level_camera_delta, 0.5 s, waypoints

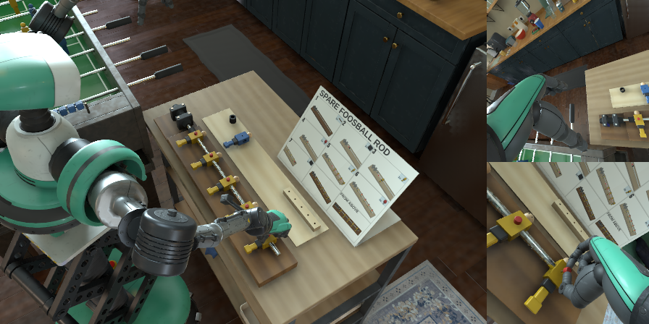R 75 1045 593, 0 100 -9, 70 7 71, 1, tips 18 35 105, 18 57 107, 6 44 63, -10 42 56, -22 42 51. L -254 620 1084, 0 100 0, -60 0 -80, 96, tips 15 12 123, 21 -106 124, 4 -106 125, -13 -107 122, -28 -104 102. Base. Camera 1890, 0 77 64, 100 0 0

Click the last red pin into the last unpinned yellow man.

R499504499500500500499t501508497i502489494m500501500r500501499l500500500 L500500500500500500500 B500500500
